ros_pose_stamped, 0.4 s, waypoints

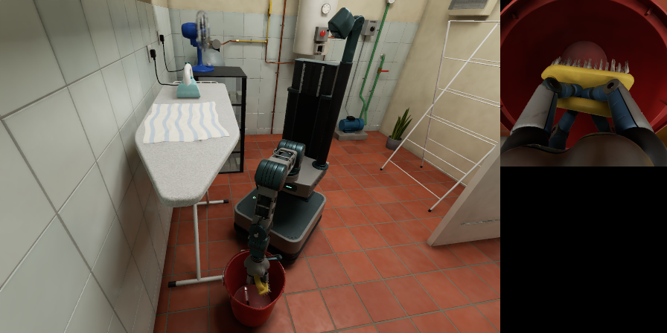R 521 145 238, -1 0 -100, 100 -2 -1, 7, tips 0 -16 155, 8 0 150, 0 11 153, -9 0 152. Camera 1037 425 1229, -70 -46 -55, -58 82 4
pose: {position: {x: 0.5206, y: 0.1451, z: 0.2377}, orientation: {x: -0.714, y: -0.700, z: 0.002, w: 0.002}}
gripper: {position: 0.0075}
thumb: {thumb_x: 0.0000, thumb_y: -0.0156, thumb_z: 0.1547}
index: {index_x: 0.0076, index_y: 0.0000, index_z: 0.1499}
middle: {middle_x: 0.0000, middle_y: 0.0109, middle_z: 0.1534}
ring: {ring_x: -0.0091, ring_y: 0.0000, ring_z: 0.1519}

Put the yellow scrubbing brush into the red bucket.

pose: {position: {x: 0.5206, y: 0.1448, z: 0.1312}, orientation: {x: -0.714, y: -0.700, z: -0.001, w: 0.000}}
gripper: {position: 0.0000}
thumb: {thumb_x: -0.0010, thumb_y: -0.0099, thumb_z: 0.1523}
index: {index_x: -0.0044, index_y: -0.0040, index_z: 0.1419}
middle: {middle_x: 0.0000, middle_y: -0.0028, middle_z: 0.1454}
ring: {ring_x: 0.0109, ring_y: -0.0010, ring_z: 0.1379}
